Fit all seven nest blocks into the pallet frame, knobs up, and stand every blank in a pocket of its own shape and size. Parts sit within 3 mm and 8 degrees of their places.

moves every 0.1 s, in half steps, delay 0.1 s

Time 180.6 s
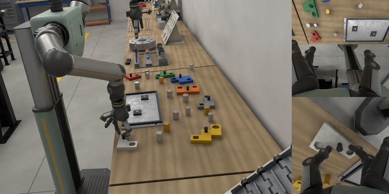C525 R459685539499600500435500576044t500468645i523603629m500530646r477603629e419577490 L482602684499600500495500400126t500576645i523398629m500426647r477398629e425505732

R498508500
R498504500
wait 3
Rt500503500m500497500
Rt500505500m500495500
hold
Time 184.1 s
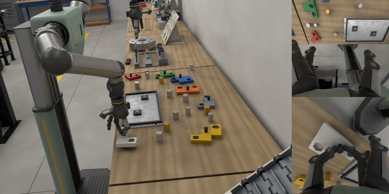C525 R459679540500600500435499576009t500485644i523578645m500512646r477578645e418574489 L482602684499600500495500400126t500576645i523398629m500426647r477398629e425505732

R500468550498496500500t500520491m500471483
R502482564498496500500t500522489m500468480
R500492570500496500500t500524488m500465478
R500498568500496500500e567496536
R502500568500496500500e570496542
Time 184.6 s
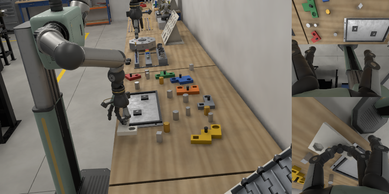C525 R460674556500600500432500574008t500485644i523577645m500511646r477578645e432572496 L482602684499600500495500400126t500576645i523398629m500426647r477398629e425505732

R502502568500496500500e568498546 Le500504498
R504500568500496500500e565502548
R504496570500496500500e563500551
R504496570502496500500e559500555 Le506498497
R504498570502496500500e557502559
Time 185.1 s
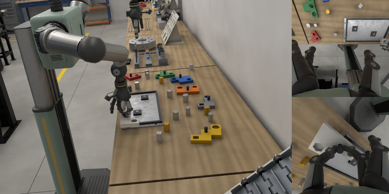C525 R461675575500600500430500571008t500485644i523577645m500511646r477578645e450572510 L482601684499600500495500400126t500576645i523398629m500426647r477398629e425505732

R504498564500496500500e551504560
R504496564500496498500e547502558
R501502558500496500500e541508555
R502508546e530510546
R501518530500498500500e521514530
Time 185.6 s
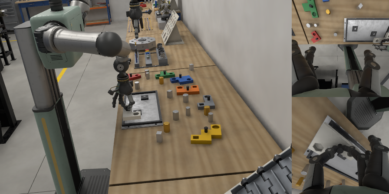C525 R462676591499600500427499569008t500485644i523577645m500511646r477578645e462574525 L482602684499600500495500400126t500576645i523398629m500426647r477398629e425505732

R497520514
R496514504
R498508498
hold
hold
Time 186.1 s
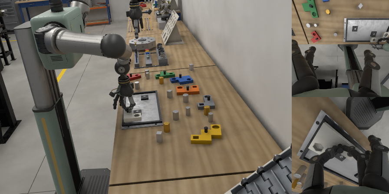C525 R462680593499600500427499568008t500485644i523577645m500511646r477578645e463577527 L482602684499600500495500400126t500576645i523398629m500426647r477398629e424506732

hold
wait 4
R498500500500502498500
R498502502
R498502504498502498500
R498502504
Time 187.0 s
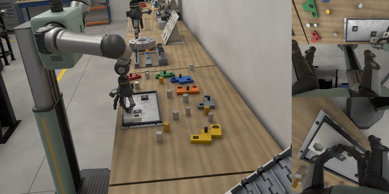C525 R463681593500600500428500569008t500485644i523577645m500511646r477578645e463577528 L482602684499600500495500400126t500576645i523398629m500426647r477398629e424506732

R498502502
R498502500
hold
hold
hold
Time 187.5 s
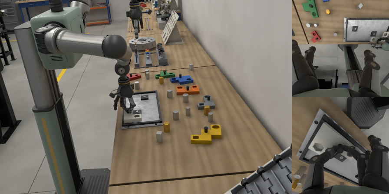C525 R463682593500600499428501569008t500485644i523577645m500511646r477578645e464578529 L482602684499600500495500400126t500576645i523398629m500426647r477398629e424506732

hold
R498502500
R498504500
R498504498
R498502498
R498504498
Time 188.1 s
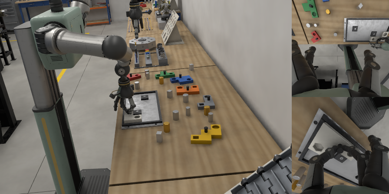C525 R463683593500600499428501569008t500485644i523577645m500511646r477578645e464579529 L482602684499600500495500400126t500576645i523398629m500426647r477398629e424506732

R498504500
R498504500
R498504500
R498504500
R498504500
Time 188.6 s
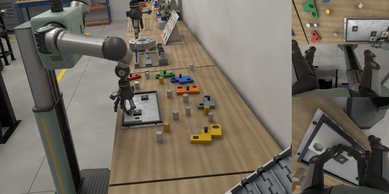C525 R463685593500600499428501569008t500485644i523577645m500511646r477578645e464580529 L482602684499600500495500400126t500576645i523398629m500426647r477398629e424506732

R496504498
R498498500
hold
R498498500
hold
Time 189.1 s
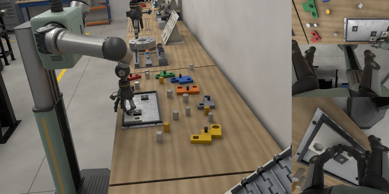C525 R463685593500600499428501569008t500485644i523577645m500511646r477578645e464580529 L482602684499600500495500400126t500576645i523398629m500426647r477398629e424506732

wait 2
R498500500t500519490m500471484
Rt500508497m500488495
Rt500499500m500500501
Rm500501500
hold
Rt500500499m500500499
Rt500498500m500502500
Rt500493500i500507497m500508500r500507496
Rt500488500i500514492m500512500r500514492
Rt500488500i500516490m500515500r500516491
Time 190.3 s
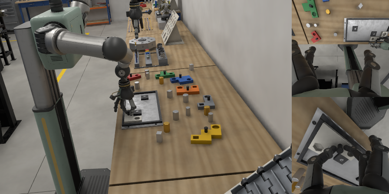C525 R463685594500600499428501569025t500477644i523584642m500520646r477584642e464580529 L482602684499600500495500400126t500576645i523398629m500426647r477398629e424506732

Rt500492500i500513491m500513500r500515490
Rt500497500i500510493m500510500r500511492
R498498498r500505496
R498494500i500505497r500504496
R498486500i500504497m500498500r500504496
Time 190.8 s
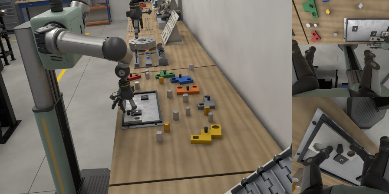C525 R463684594500600499428501569045t500470645i523600632m500533646r477599632e464580529 L482602684499600500495500400126t500576645i523398629m500426647r477398629e424506732

R498476500i500503498m500496500
R500466498i500501499m500495500
R500452496
R500440496e495446490
R507432485e489426487 Le504500498
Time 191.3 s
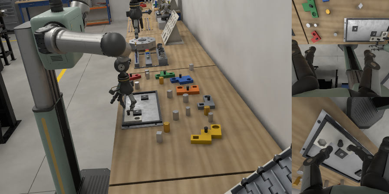C525 R463674593501600499428501569040t500470645i523602630m500528646r477599633e463572528 L482602684499600500495500400126t500576645i523398629m500426647r477398629e424506732

R516430473e478432474
R529448459e470456460
R537472444
R543484436
R542492432500502500500
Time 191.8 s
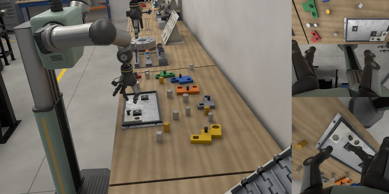C525 R472662581500600499428501569040t500470645i523602629m500528646r477599633e454561517 L482602684499600500495500400126t500576645i523398629m500426647r477398629e425505732

R542494434
R542496434500502500500
R542494434500502500500
R544492434500502500500e476494478
R546492434e480492484
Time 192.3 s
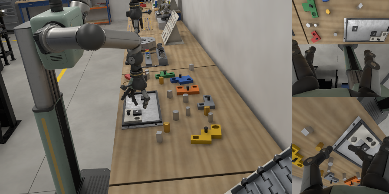C525 R484661563500600500429500571040t500470645i523602629m500528646r477599633e445561507 L482601684499600500495500400126t500576645i523398629m500426647r477398629e425505732

R546492434500502500500
R544490434
R543488438500502498500
R537492444
R534494449500502500500
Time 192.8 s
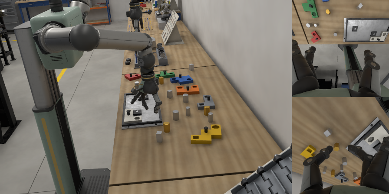C525 R496659545500600501430499572040t500470645i523602629m500528646r477599633e441561504 L482602684499600500495500400126t500576645i523398629m500426647r477398629e425505732

R528496457
R521498466498502500500
R514498477498502498500
R505496488500502498500
R499498494
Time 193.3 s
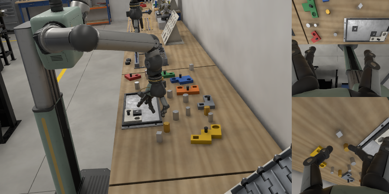C525 R502658537500600501432499573040t500470645i523602629m500528646r477599633e441561504 L482602684499600500495500400126t500576645i523398629m500426647r477398629e425505732

hold
hold
R498498502
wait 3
R496496502
hold
hold
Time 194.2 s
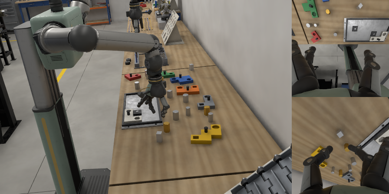C525 R502658537500600501432500573040t500470645i523602629m500528646r477599633e441561503 L482602684499600500495500400126t500576645i523398629m500426647r477398629e425505732

hold
L498498502
L501498508500498498500
L504496522500496496500
L505496538499494494500
L509494551499490492500
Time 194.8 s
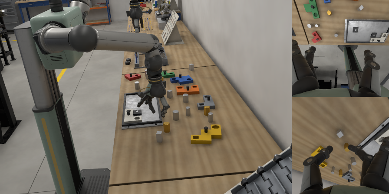C525 R502658537500600501432499573040t500470645i523602629m500528646r477599633e441561503 L483601688502600500498500400126t500576645i523398629m500426647r477398629e422506735

L510494565501488490500e470508523
Re507494505 L509494580501486490500e462508527
L506496590501484488500e459514536
L501502598501482488500e456520542
L493510607501482488500e452528546
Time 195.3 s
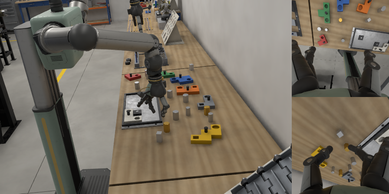C525 R502658537500600501432500573040t500470645i523602629m500528646r477599633e441560504 L486601710512599500512499401126t500576645i523398629m500426647r477398629e411510745

L488518610501482490500e452536548
L479528608501482492500e452544550
L471538601499484494500e454550550
L466550591500486496500e456556548
L461564582500490498500e462564548
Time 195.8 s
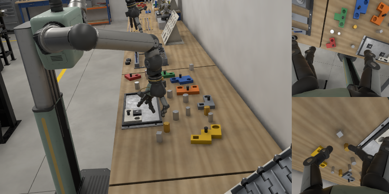C525 R502658537500600501432500573040t500470645i523602629m500528646r477599633e441560504 L480610738518598501527496404126t500576645i523398629m500426647r477398629e396524759

L458574566500494502500e470570545
L456580550498496504500e480574542
L457586534499500506500e487578537
L461588517499506506500e497576532
L464588505501510508500e504578528
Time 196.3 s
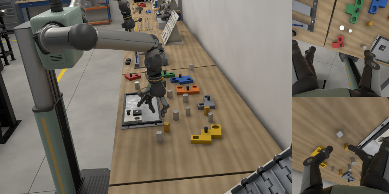C525 R502658537500600500432500573040t500470645i523602629m500528646r477599633e441560504 L469633750514599499528495404126t500576645i523398629m500426647r477398629e389544770

L469584493501512510500e514578523
L472578482501516510500e520574518
L478570478501518508500e524568516
L480562474501518508500e527562512
L484554473503520508500e529554507
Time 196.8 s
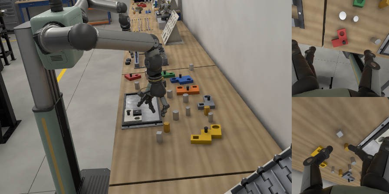C525 R502658537500600500432500573040t500470645i523602629m500528646r477599633e441560504 L463653746506600497513497401126t500576645i523398629m500426647r477398629e393562775

L486548475503520508500e529548505
L490538477503518506500e526540504
L492528481502516504500e524528500
L492522483502512504500e520524502
L493514489502508502500
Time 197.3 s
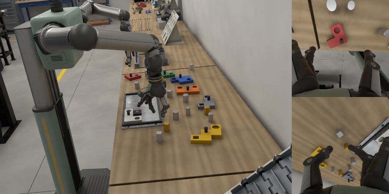C525 R502658537500600500432500573040t500470645i523602629m500528646r477599633e441560504 L460664741500600499498499400126t500576645i523398629m500426647r477398629e399571775

L495508492502506502500
hold
hold
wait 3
L496496498
hold
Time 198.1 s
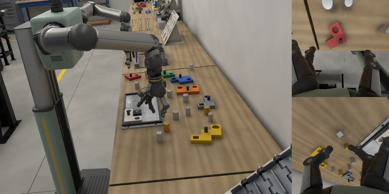C525 R502658537500600500432500573040t500470645i523602629m500528646r477599633e441560504 L460665740499600500495500400126t500576645i523398629m500426647r477398629e401572775

hold
L498502498t500499500m500501500
L498506498t500496500m500504500
L498512498t500493500m500508500
L498516498t500491500m500509500
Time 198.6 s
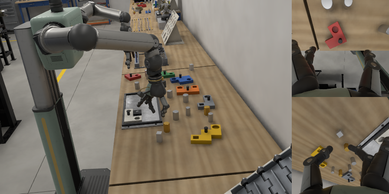C525 R502658537500600500432500573040t500470645i523602629m500528646r477599633e441560504 L460666740499600500495500400126t500573645i523398629m500429647r477398629e401572775

L498522500t500490500m500510500
L498526500500500498500t500491500m500510500
L496526500t500492500m500510500
L496526498t500494500m500511500
L498526498t500494499m500511500
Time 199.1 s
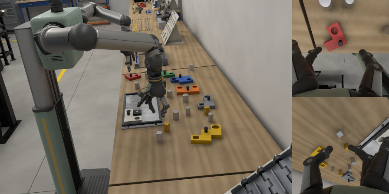C525 R502658537500600500432500573040t500470645i523602629m500528646r477599633e441560504 L460673740499600500495500400097t500560646i523398629m500445647r477398629e402574775

L496528498t500493499m500511500
L496528500t500492500m500511500
L498528500t500492500m500511500
L496528498t500491500m500512500
L494526499t500491500m500512500
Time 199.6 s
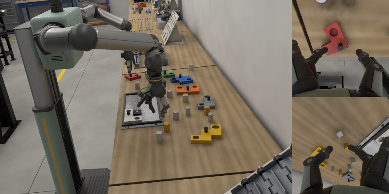C525 R502658537500600500432500573040t500470645i523602629m500528646r477599633e441560504 L459681740500600500495500400070t500550645i523398629m500462647r477398629e404577775

L496522500t500491500m500505500
L498516500t500491500m500505500
L498510498t500491500
L498506498t500490500
Lt500498499m500505499
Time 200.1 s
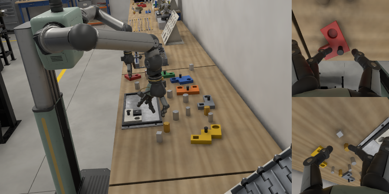C525 R502658537500600500432500573040t500470645i523602629m500528646r477599633e441560504 L459686740500600500495500400048t500537645i523398629m500472647r477398629e405578775

Lt500490498i500504503m500516495r500504503
Lt500497500i500500499m500499500r500500499
Lt500498500i500499499m500498501r500499499
Lt500500501m500497502
Lt500496500m500504500
